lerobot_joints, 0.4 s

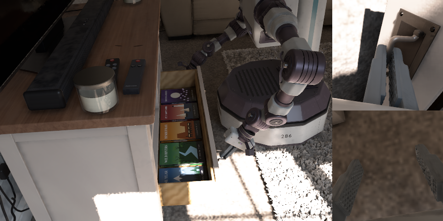R joints -4 42 -25 90 -13 -35 54, 474 -354 49, 57 0 -82, -1 -100 0, 75. L joints -52 92 -25 118 28 -25 -10, 328 459 186, 59 0 -81, 81 0 59, 7. Torso joints 149. Camera 473 1398 1092, 5 -82 -57, -100 0 -8
{"right_j1.pos": -3.5, "right_j2.pos": 42.0, "right_j3.pos": -25.1, "right_j4.pos": 90.1, "right_j5.pos": -12.6, "right_j6.pos": -34.6, "right_j7.pos": 54.3, "right_grip.pos": 73, "left_j1.pos": -51.9, "left_j2.pos": 92.5, "left_j3.pos": -25.2, "left_j4.pos": 118.1, "left_j5.pos": 28.4, "left_j6.pos": -25.2, "left_j7.pos": -10.3, "left_grip.pos": 6, "t1.pos": 148.5}

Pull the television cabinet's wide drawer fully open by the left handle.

{"right_j1.pos": -3.5, "right_j2.pos": 42.0, "right_j3.pos": -25.1, "right_j4.pos": 90.1, "right_j5.pos": -12.6, "right_j6.pos": -34.7, "right_j7.pos": 54.3, "right_grip.pos": 73, "left_j1.pos": -55.6, "left_j2.pos": 93.1, "left_j3.pos": -32.8, "left_j4.pos": 119.3, "left_j5.pos": 40.4, "left_j6.pos": -23.4, "left_j7.pos": -15.3, "left_grip.pos": 0, "t1.pos": 148.4}
